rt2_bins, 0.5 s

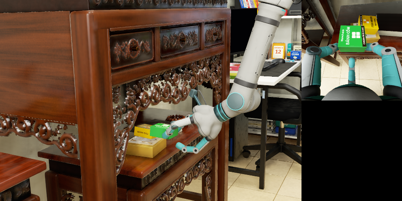R 133 -536 84, 8 -83 -55, -84 24 -49, 63, tips 0 -48 179, 42 28 179, -22 13 173. Camera 1302 28 515, -85 -48 -22, -48 87 -3

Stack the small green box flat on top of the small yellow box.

0 96 122 143 131 119 118 203 128 136 124 117 123 121 136 124 124
